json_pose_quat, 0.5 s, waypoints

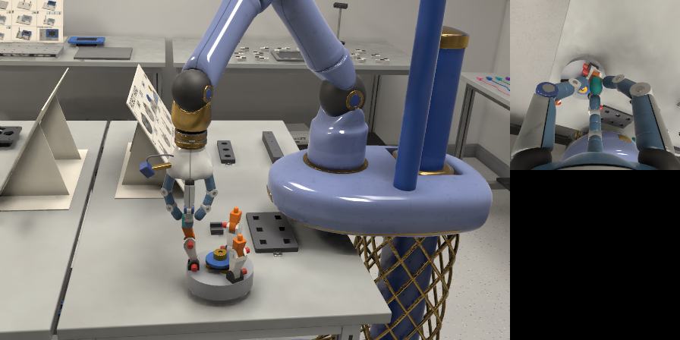R 429 279 986, 2 -1 -100, -5 -100 0, 28, tips 0 -22 146, 19 11 146, -19 11 146. Base. Camera 470 1318 1526, -15 -91 -39, -99 14 4
{"arm": {"position": [0.429, 0.279, 0.986], "rotation": [0.002, 1.000, -0.023, 0.011], "gripper": 0.028, "thumb": [0.000, -0.022, 0.146], "index": [0.019, 0.011, 0.146], "middle": [-0.019, 0.011, 0.146]}, "base": [0.000, 0.000, 0.000]}

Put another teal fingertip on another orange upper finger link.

{"arm": {"position": [0.429, 0.279, 1.045], "gripper": 0.030, "thumb": [0.000, -0.022, 0.147], "index": [0.020, 0.011, 0.146], "middle": [-0.020, 0.011, 0.146]}}
